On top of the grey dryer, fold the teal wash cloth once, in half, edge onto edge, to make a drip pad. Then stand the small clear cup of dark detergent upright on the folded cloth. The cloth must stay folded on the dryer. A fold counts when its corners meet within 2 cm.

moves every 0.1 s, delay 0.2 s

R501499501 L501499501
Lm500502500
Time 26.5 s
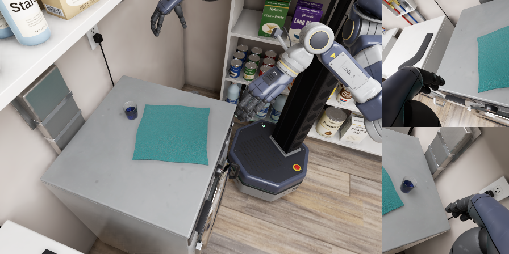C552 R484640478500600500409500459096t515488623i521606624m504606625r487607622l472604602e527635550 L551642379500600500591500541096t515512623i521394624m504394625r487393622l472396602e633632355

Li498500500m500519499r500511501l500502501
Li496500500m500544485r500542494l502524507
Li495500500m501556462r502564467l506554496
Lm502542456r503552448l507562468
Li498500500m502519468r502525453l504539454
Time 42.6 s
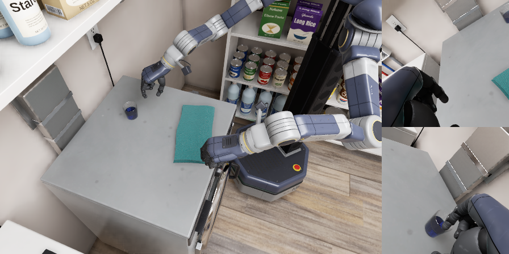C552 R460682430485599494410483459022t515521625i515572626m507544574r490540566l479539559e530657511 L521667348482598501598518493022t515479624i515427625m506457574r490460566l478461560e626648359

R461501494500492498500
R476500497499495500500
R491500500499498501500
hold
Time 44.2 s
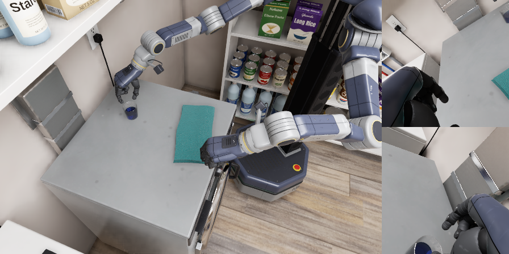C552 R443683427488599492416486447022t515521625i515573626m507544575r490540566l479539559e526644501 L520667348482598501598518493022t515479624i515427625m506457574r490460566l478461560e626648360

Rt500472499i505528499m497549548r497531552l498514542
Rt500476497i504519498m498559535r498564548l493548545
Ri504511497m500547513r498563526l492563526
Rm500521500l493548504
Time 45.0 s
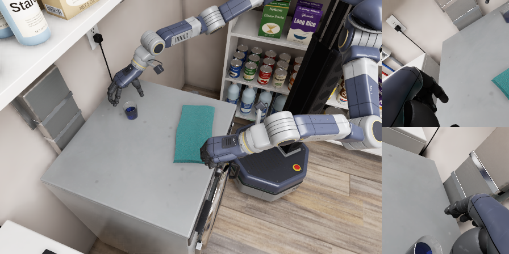C552 R443683427488599492416486447096t515488623i521601626m504606625r487606622l472601604e526644501 L520667348482598501598518493022t515479624i515427625m506457574r490460566l478461560e626648359

R501519504i500498500m500495500l500496502
R500528504t500508501m500494500r500496500l500496502
R500530503t500506500m500494500r500496500l500496502
R501527502t500506500i500504498r500496500l500495502
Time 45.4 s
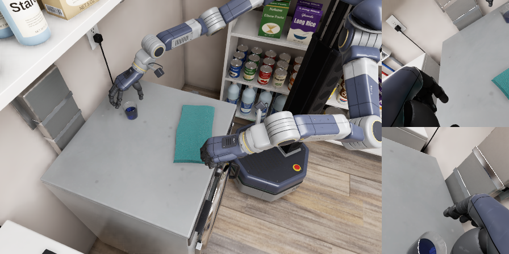C552 R442690428488599493416486447086t515497624i521596627m504601625r487602622l472597606e527647500 L520667348482598501598518493022t515479624i515427625m506457574r490460566l478461560e626648359

R502520501i500506498m500494500r500496500l500495502
R502512501t500506500i500509498m500495500r500496500 L501499501
Rt500506500m500495500r500496500l500493501
R501500502m500495500r500495500l500493501
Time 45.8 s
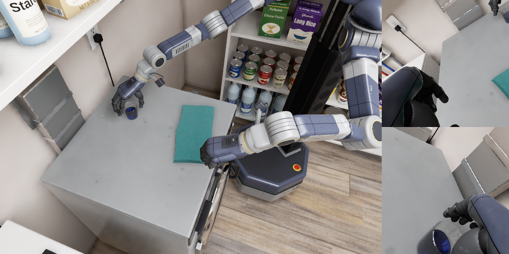C552 R442700428488599493416486447078t515503624i521597627m504594625r487597622l472591608e529649499 L520667348482598501598518493022t515479624i515427625m506457574r490460566l478461560e626648359

Rt500505500m500495500r500495500l500494500
Rt500505500m500495500r500495500l500495500
Rm500495500r500495500l500495500
Rt500504500m500495500r500495500l500495500
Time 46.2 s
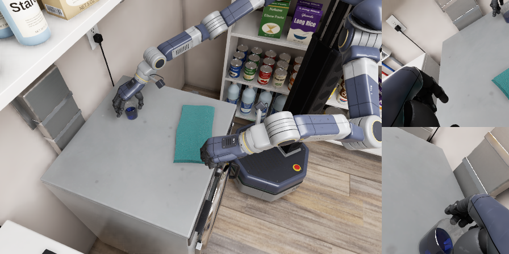C552 R442700428488599492416486447071t515509624i521602625m504588625r488591622l472583609e529649499 L520667348482598501598518493022t515479624i515427625m506457574r490460566l478461560e626648359

Rt500503500m500495500r500495500l500495500
Rt500503500m500495500r500495500l500495500
Rt500503500m500495500r500495500l500495500
Rt500503500m500495500r500495500l500495500
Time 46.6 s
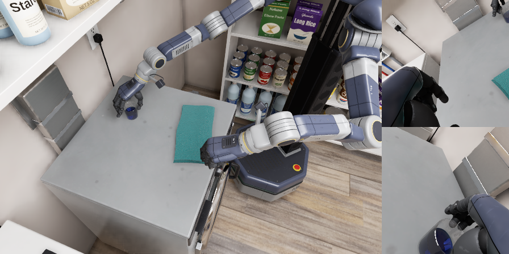C552 R442700428488599492416486447064t515513624i521602625m504582625r488585622l472577609e529649499 L520667348482598501598518493022t515479624i515427625m506457574r490460566l478461560e626648359

Rt500503500m500495500r500495500l500495500
Rt500499500i500501500m500501500r500505500l500503501
Rt500505500i500498501m500499500r500506500l500517500
Rt500511498i500495501m500498499
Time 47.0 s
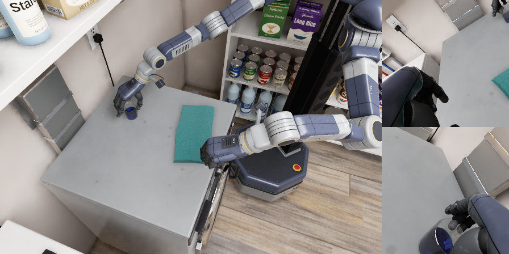C552 R442700428488599492416486447061t515514624i521602625m504579625r488581622l472572609e529649499 L520667348482598501598518493022t515479624i515427625m506457574r490460566l478461560e626648359

Rt501514498i500493502m500496499
Rm500495499
Rt500509499i500499500m500492499r500499500l500498500
Rm501491499
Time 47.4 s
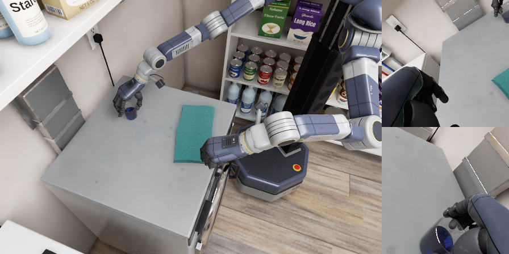C552 R442700428488599493416486447054t516519624i521595627m504581625r488586622l472589609e529649499 L520667348482598501598518493022t515479624i515427625m506457574r490460566l478461560e626648359

Rt499508499i500499500m501490498
Rt499509499r500498500
R502498502i500499500
hold
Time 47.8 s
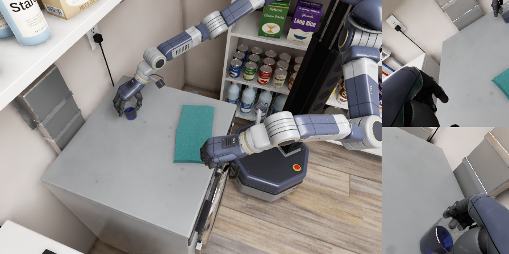C552 R442700428488599492416486447053t516519624i521594627m504581625r488585622l472587609e529649499 L520667348482598501598518493022t515479624i515427625m506457574r490460566l478461560e626648359

R502498502
hold
hold
R502490501
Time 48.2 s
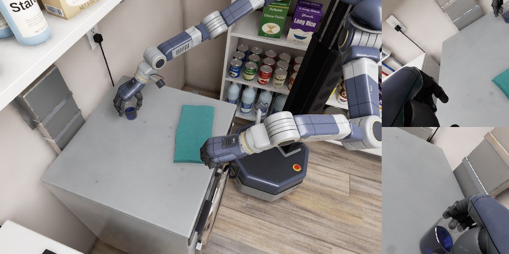C552 R442700428488599493416486447053t516519624i521593627m504581625r488584622l472587609e529649499 L520667348482598501598518493022t515479624i515427625m506457574r490460566l478461560e626648359

R503481501
R505474500e495493506
R509471499
R520474496500498500500
